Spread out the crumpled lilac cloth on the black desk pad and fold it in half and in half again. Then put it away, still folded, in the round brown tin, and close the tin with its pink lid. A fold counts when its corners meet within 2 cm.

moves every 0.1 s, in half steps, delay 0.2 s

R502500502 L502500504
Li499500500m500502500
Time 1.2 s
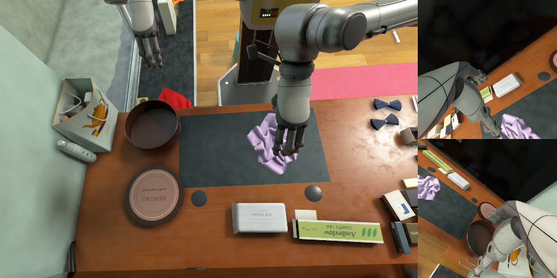C569 R448638382500600500503500400103t509490633i525612635m507613635r489613631e402637458 L532632306500600500497500600104t509510633i525388635m507387635r489387631e614589363

Li497500500m499521498r499511501
L504498502i494500500m498547484r499545493
Li493500500m500557458r500562468
Lm502539455r501551444
Lm502515469r502522452
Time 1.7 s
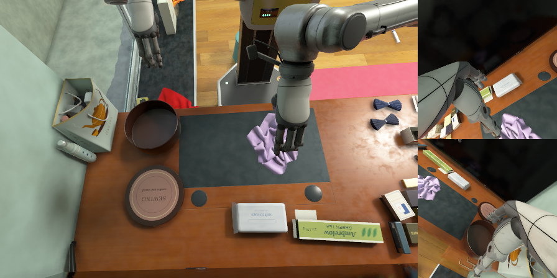C569 R448638382500600500503500400103t509490633i525612635m507613635r489613631e402637458 L532632306500600500497500600087t509510633i520388635m505427625r487421628e614589363

hold
Lm500501494r500499492
Lm500500496
Ri499500500m500498500 Lm500500497
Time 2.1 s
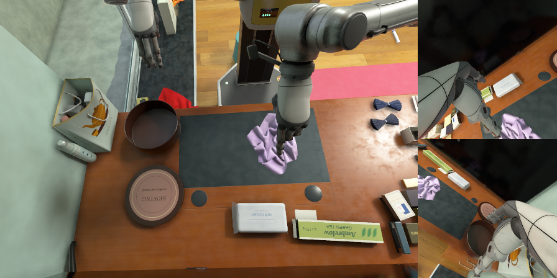C569 R448638382500600500503500400103t509490633i525612635m507613635r489613631e402637458 L532632306500600500497500600073t509510633i517389635m507453585r489457574e614589363

Ri497500500m499479498r500489501
Ri494500500m498453484r499455493
Ri493500499m500443458r499438468
Rm501461455r500449443
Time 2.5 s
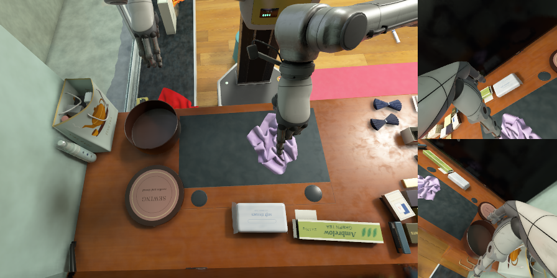C569 R448638382500600500503500400098t509490633i523612635m506597634r489604632e402637458 L532632306500600500497500600073t509510633i517389635m507453581r489456571e614589363

Rm502485469r500478451
Rr501496479
Rm500499493r501500494
Rr501501497
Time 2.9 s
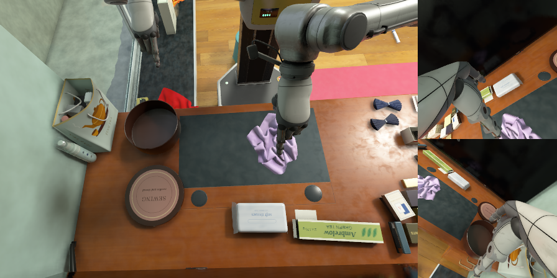C569 R448638382500600500503500400073t509490633i517612634m506548587r488543578e402637458 L532632306500600500497500600073t509510633i517389635m507453581r489456571e614589363

Rm500500497
Re500520496
Re502528482
R504498502e502530478
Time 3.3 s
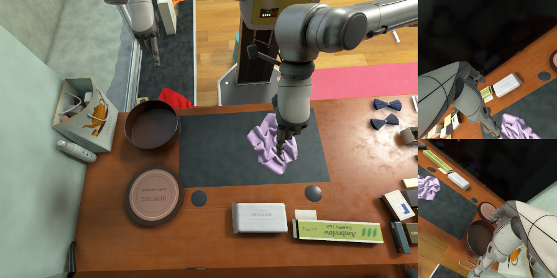C569 R448638382500600500503500400073t509490633i517612634m506547581r489544571e402637458 L532632306500600500497500600073t509510633i517389635m507453581r489456571e614589363

R504500500t501504501i500492502e502530480 L504502502t501496501i500503501
R506504492t501508501i499489502 L508506506500502500500t501492501i499506501
R510512482t502510501i500487501 L516512510500504500500t502490500i500509500
R516520468t502510500i500489500 L528522512500506500500t502490500i500509500
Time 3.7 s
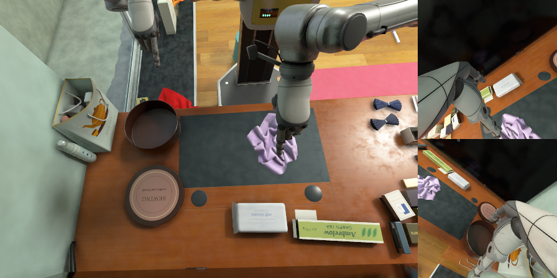C569 R448638382501600500503500400071t509491633i517610634m507547580r489544571e402642454 L532632306500600500497500600071t509509633i517390635m507453581r489456571e614589363

R520528456t501509500i500490500 L538532516500506502500t502490500i500509500
R524538440t502509500i500491500 L548542520500508502500t502490500i500510500
R530546430t502509500i500490500 L554548524500512500500t502490500i500510500
R534550426t502509500i500490500 L558552524500514500500t502490500i500510499
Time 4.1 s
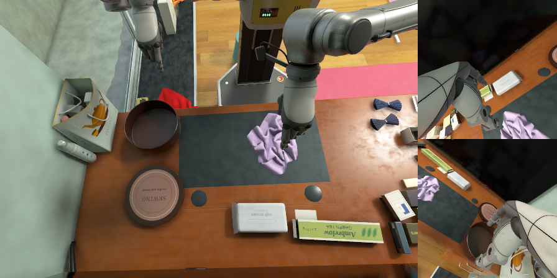C569 R450642374500600501503501400050t511504634i516594636m507547580r489544571e402639451 L537637308500600500501500600052t511496634i516402636m507453581r489456571e622591363

R540550428496498500500t502509500i500495500 L560554524502512500500t502490500i500510500
R550548438t502509500i500495500e506452464 L558552524502512500500t499500500i500501500
R560546454496498500500t499499500e510454456 L552550524502512500500t500489499i501512499m500500498r500500499
R570540470496496498500t500510498i501483497m500500498r500500498e510486446 L548546522502512500500t500502500i500502500m500500499r500501500
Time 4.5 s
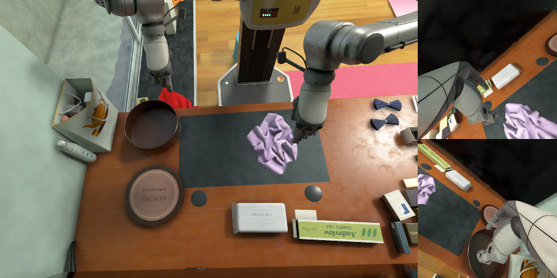C569 R457653358500600502503502400032t513516634i516582636m507547580r489544571e403628445 L549648313500600499510501599032t513483634i516416635m507453581r489456571e638597363

R580536482t500499500i500499500m500501500r500500501e508540428 L544542520500510500500t500499500i499503500
R594534492498494498500t500502500m500500501r500500501 L540542520500510500500t500499500i499499500m500500501r500500501
R602534500498492498500t500500501i499507501 L538542518502510500500t501486498i501514497m500500499r500500499
R604532504498494500500 L540542518502510500500t502473494i503527493m500500497r500500497
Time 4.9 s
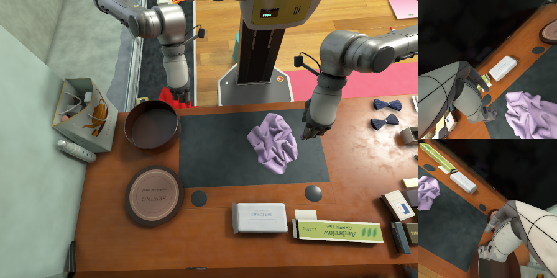C569 R471663351500600501505501400020t514523634i517572635m507547579r489544570e405624431 L560659317500600499519501598027t513481634i516421635m507453579r489457571e650603365

R604532506500494500500 L540540520500512500500t500502501i500496501m500500501r501500500
R604532506500494500500 L540540520500512500500
R600534506500494500500e556542412 L540542518500510500500r500500502
R596532506500494500500 L538540518500510500500
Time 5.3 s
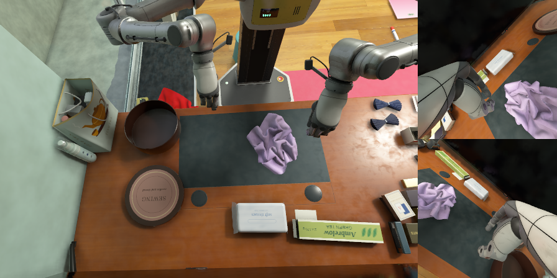C569 R496671351500600500511500401024t514523634i516579636m507547580r489544571e416642401 L569669321500600499528501596010t516468633i517431634m507453579r489457570e663609370

R590528506498494500500 L534536518502510500500
R576524506498494500500 L528530514502508502500
R560520506 L522524510500506502500
R542512504500498498500 L516518510500504500500
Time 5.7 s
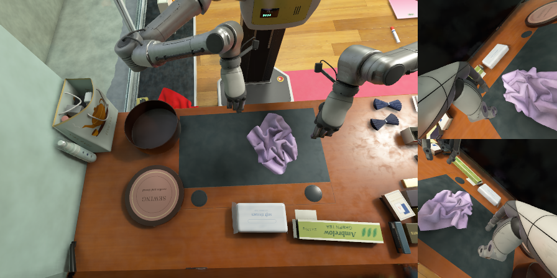C569 R514677351499600500514500401023t514523634i516579636m507547580r489544571e427647387 L576677324500600500534500594024t514477634i517421636m507453580r489457571e669613373

R526508502500498498500 L512510508
R514504502500498500500
L504502502
hold
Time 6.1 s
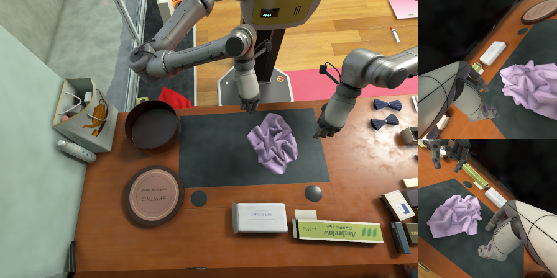C569 R523681351500600500517500401023t514523634i516579636m507547580r489544571e436652379 L579681326500600500538500593024t514477634i517421636m507453580r489457571e673615375

hold
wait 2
R502500504
R504498504 L502498504
R504498504
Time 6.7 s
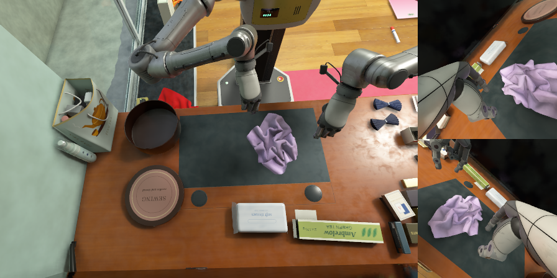C569 R524681351500600500517500401023t514523634i516579636m507547580r489544571e436652379 L580681326500600500537500593024t514477634i517421636m507453580r489457571e673615375

hold
hold
R504502502 L502502500
R514506502500502500500 L496508496
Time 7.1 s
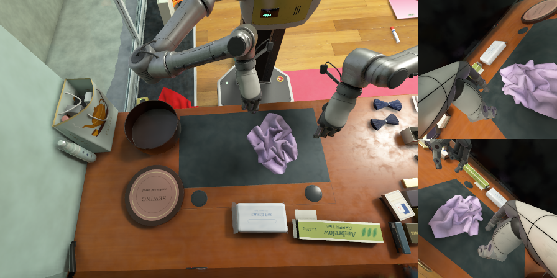C569 R524681352500600500517500401023t514523634i516579636m507547580r489544571e436651379 L580681326500600500537500593024t514477634i517421636m507453580r489457571e673615375

R530514500500504500500 L490514490500502500500
R554524498500508500500e544498464 L480524478
R576534498500510500500e564476448 L470536470
R588542498500512500500e578468442 L464544464498502500500
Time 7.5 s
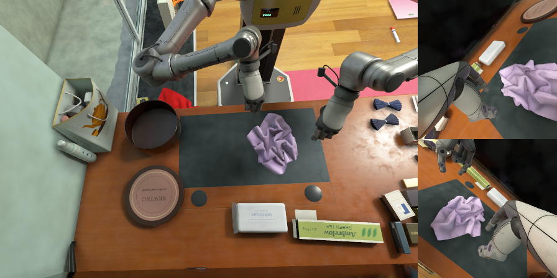C569 R528683352500600500515500401023t514523634i516579636m507547580r489544571e440653376 L578683324500600500538500592024t514477634i517421636m507453580r489457571e671616374

R586546498498512500500e584472448 L462546464
R572546498498510500500e570486462 L468548472
R552546500500508500500e548492476 L478548480
R528548502e520506492 L490548490
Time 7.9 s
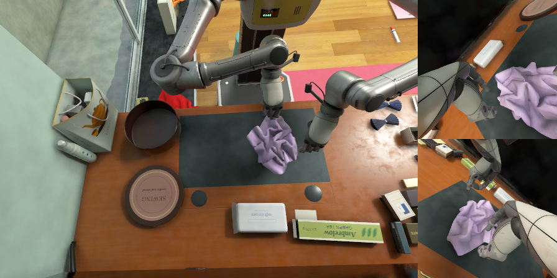C569 R546693350499600500506500400023t514523634i516579636m507547580r489544571e458648363 L569693316500600501539499592024t514477634i517421636m507453580r489457571e662622367

R512548502 L496548498
R504544502 L500544502
R502540502 L502540502
R502530502 L502530502
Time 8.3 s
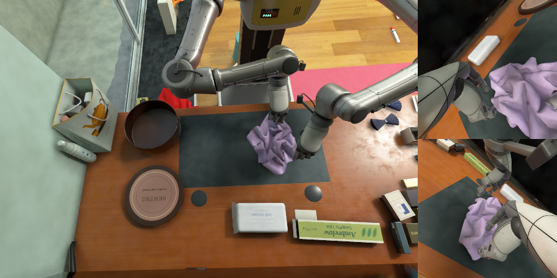C569 R551705350499600500503500400023t514523634i516579636m507547580r489544571e466650360 L567705314500600500539500592024t514477634i517421636m507453580r489457571e658631365

R502518502 L502518502
R500508502 L502508502
hold
R502500502
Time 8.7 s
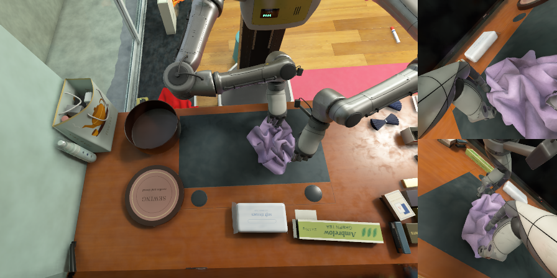C569 R551709350500600500503500400023t514523634i516579636m507547580r489544571e466653361 L567709314500600500539500592024t514477634i517421636m507453580r489457571e657633365

L502500502
L502502502
R502504502 L502506502
R502510502 L502508502
R502512502 L502510502
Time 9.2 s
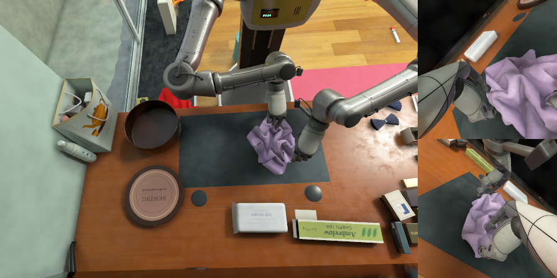C569 R551710350500600500503500400023t514523634i516579636m507547580r489544571e466653361 L567710314500600500539500592024t514477634i517421636m507453580r489457571e657634365

R502510502 L500510502
R502510502 L500510502
R500512502 L502510502
R500512502 L502512502
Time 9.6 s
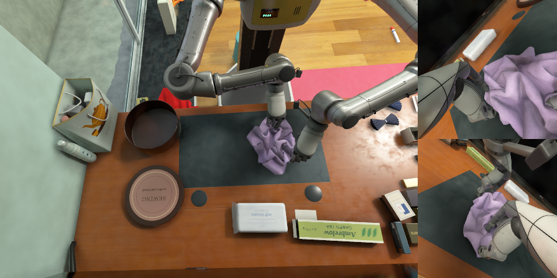C569 R552712350500600500503500400023t514523634i516579636m507547580r489544571e466655361 L567712314500600500539500592024t514477634i517421636m507453580r489457571e657635364

R502512502 L502512500
R502500502 L502500502
hold
hold
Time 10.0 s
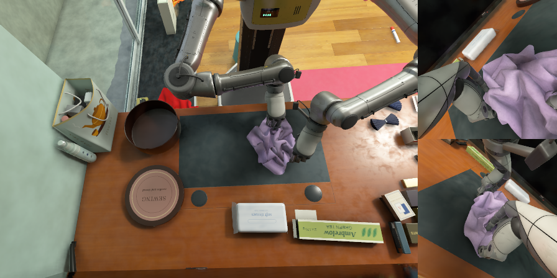C569 R551713350500600500503500400023t514523634i516579636m507547580r489544571e466655362 L567713314500600499539500592024t514477634i517421636m507453580r489457571e657636364

Li499500500
L502500502
hold
Rt500500499
R502502502 L502502502
R502504502t500504500i500497500 L502504502t500497500i500502500
R502506502i500494500 L502506502t501494500i500505500
Lt501494500
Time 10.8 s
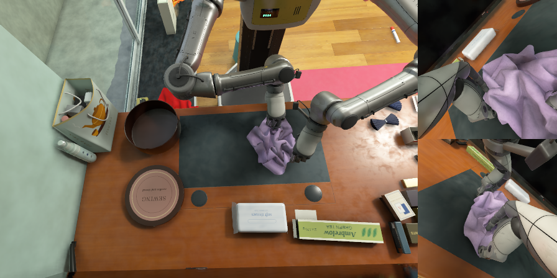C569 R551713350500600500503500400023t514523634i516579636m507547580r489544571e466655362 L567713314500600499539500592024t514477634i516422635m507453580r489457571e657636364

Rt501505500i500494500 L504508502t501494500i500506500
Ri500494500 Lt501494500i500506500
R500508502t501505500i501493500 L502508500t501494500i500506500
Rt501505500i501493500 L502508500t501493500i501507500
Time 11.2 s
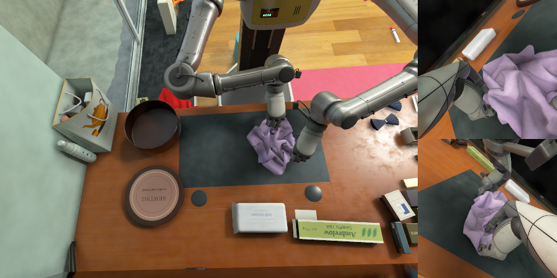C569 R552713350500600500503500400017t515527634i516574636m507547580r489544571e466655362 L567713314500600499539500592017t515473635i516426636m507453580r489457571e657636365

Rt501505500i501493500 Lt501493499i501507499
R502508502t501505500i501492499 Lt502492499i501507499
R502506502t501505500i501492499 Lt502492499i501506500
Rt501505500i501493500
